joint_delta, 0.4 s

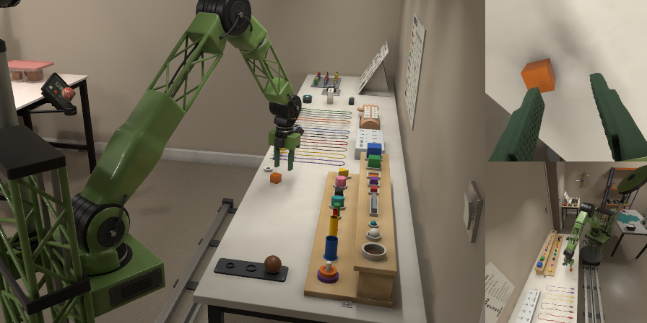R joints -9 42 102 -1 36 -6, 851 128 68, 0 -1 -100, 27 -96 1, 47. Torso joints 550. Base. Camera -374 -1150 826, 58 72 -38, 78 -63 0

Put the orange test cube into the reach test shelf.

R476508506500484541500 B500500500
